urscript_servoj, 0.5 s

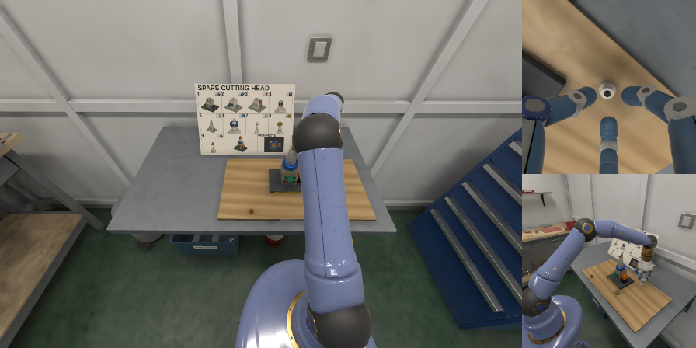R joints -9 46 -36 74 27 68 55, 606 -112 55, 0 0 -100, 11 -99 0, 29, tips 0 -22 147, 20 11 147, -20 11 147. Torso joints 505. Base. Camera 18 147 647, 66 -3 -75, -5 -100 0
servoj([-0.1610, 0.8059, -0.6281, 1.2946, 0.4773, 1.1888, 0.9610])
rq_move(203)
set_thumb([0.000, -0.022, 0.147])
set_index([0.020, 0.011, 0.147])
set_middle([-0.020, 0.011, 0.147])
set_torso([0.505])
set_base([0.000, 0.000, 0.0000])

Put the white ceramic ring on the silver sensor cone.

servoj([-0.1667, 0.8315, -0.6242, 1.3276, 0.4988, 1.1369, 0.9487])
rq_move(201)
set_thumb([0.000, -0.023, 0.147])
set_index([0.020, 0.012, 0.147])
set_base([0.000, 0.000, 0.0001])
